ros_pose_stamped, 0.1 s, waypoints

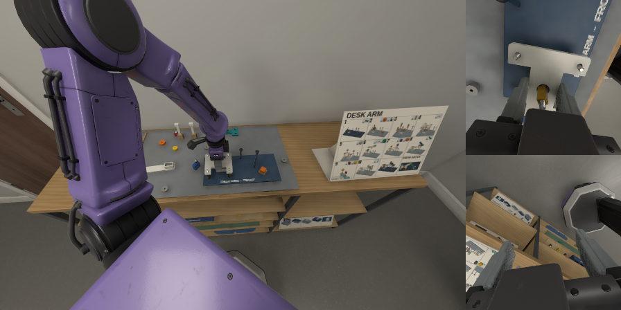R 390 -335 302, 0 0 -100, -99 10 0, 94. L 400 309 78, 0 0 -100, -79 -61 0, 43. Base. Head 34 52. Camera 112 42 615, 52 34 -78, 56 -83 0
right_pose: {position: {x: 0.3903, y: -0.3350, z: 0.3016}, orientation: {x: 0.669, y: -0.743, z: 0.001, w: 0.000}}
right_gripper: {position: 0.0940}
left_pose: {position: {x: 0.4003, y: 0.3086, z: 0.0784}, orientation: {x: -0.897, y: 0.442, z: 0.000, w: 0.000}}
left_gripper: {position: 0.0435}
base: {forward: 0.0000, left: 0.0000, turn_left: 0.000}
head: {pan: 0.589, tilt: 0.901}

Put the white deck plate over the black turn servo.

right_pose: {position: {x: 0.3907, y: -0.3354, z: 0.3013}, orientation: {x: 0.675, y: -0.738, z: -0.001, w: 0.001}}
left_pose: {position: {x: 0.4006, y: 0.3099, z: 0.0723}, orientation: {x: -0.899, y: 0.438, z: 0.000, w: 0.003}}
left_gripper: {position: 0.0333}
base: {forward: 0.0000, left: 0.0000, turn_left: -0.001}
head: {pan: 0.582, tilt: 0.899}
